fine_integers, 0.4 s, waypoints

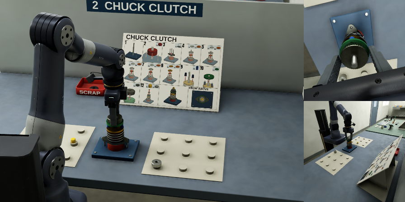R 418 -164 136, 0 0 -100, 100 -1 0, 59. Base. Camera -1091 -385 1012, 88 5 -47, 6 -100 0
41846,-16443,13624,-22369,-22040,-1,5887,0,0,0

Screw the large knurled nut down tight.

41853,-16384,13675,-11518,-29286,-28,5886,1,-11,-3
